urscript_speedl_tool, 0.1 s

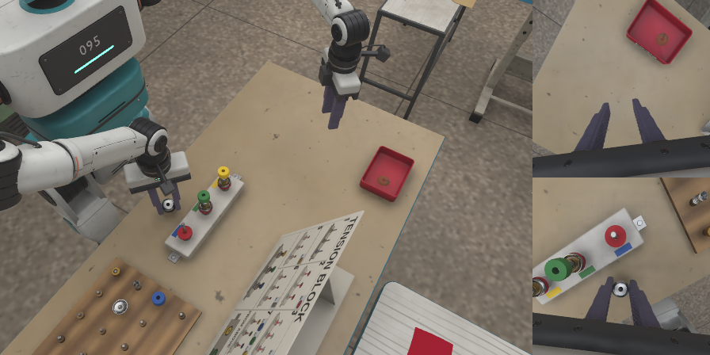R -205 886 515, 0 100 0, -95 0 -33, 31. L 187 786 725, 0 100 0, 21 0 -98, 44. Base. Camera 915, 3 83 56, 100 -3 0

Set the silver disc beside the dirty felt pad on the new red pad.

speedl(in_tool([0.001, 0.000, -0.039, 0.00, 0.00, 0.00]), a=5) # right
rq_move(204) # right
speedl(in_tool([0.000, 0.000, 0.000, 0.00, 0.00, 0.00]), a=5) # left
rq_move(168) # left
set_base([0.000, 0.000, 0.00])
